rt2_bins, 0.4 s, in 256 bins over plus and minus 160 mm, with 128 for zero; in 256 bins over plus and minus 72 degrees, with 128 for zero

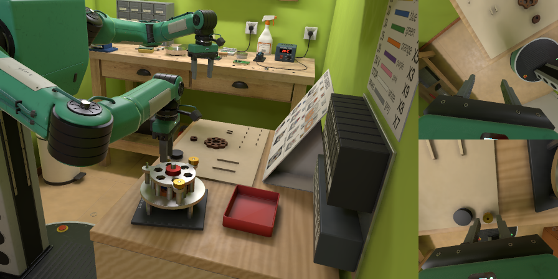R 474 -10 41, 0 0 -100, 0 -100 0, 37. L 470 429 184, 0 0 -100, -70 -71 0, 60. Camera 766 -878 503, -17 90 -41, 98 21 6

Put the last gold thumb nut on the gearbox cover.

0 128 129 119 128 128 128 169 128 128 128 128 128 128 115
